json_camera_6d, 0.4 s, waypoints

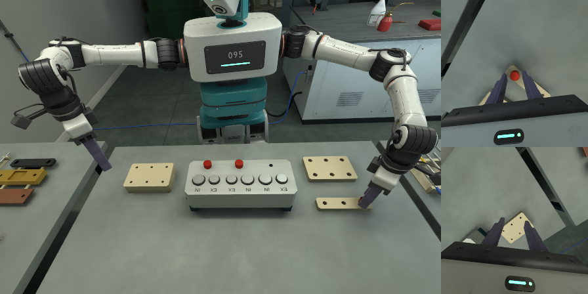R -346 37 614, 7 70 71, -64 -51 57, 55. L 464 164 667, 7 70 71, -69 55 -47, 42. Base. Camera 664, -7 -70 -71
{"right": {"position": [-0.346, 0.037, 0.614], "rotation": [-0.764, 0.492, -0.418, -0.642, -0.513, 0.570], "gripper": 0.055}, "left": {"position": [0.464, 0.164, 0.667], "rotation": [0.717, 0.459, -0.524, -0.693, 0.545, -0.471], "gripper": 0.042}, "base": [0.000, 0.000, 0.000]}

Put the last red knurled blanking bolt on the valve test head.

{"right": {"position": [-0.346, 0.037, 0.614], "rotation": [-0.764, 0.491, -0.418, -0.642, -0.513, 0.571], "gripper": 0.056}, "left": {"position": [0.464, 0.172, 0.675], "rotation": [0.716, 0.459, -0.525, -0.694, 0.544, -0.472], "gripper": 0.002}, "base": [0.000, 0.000, 0.000]}
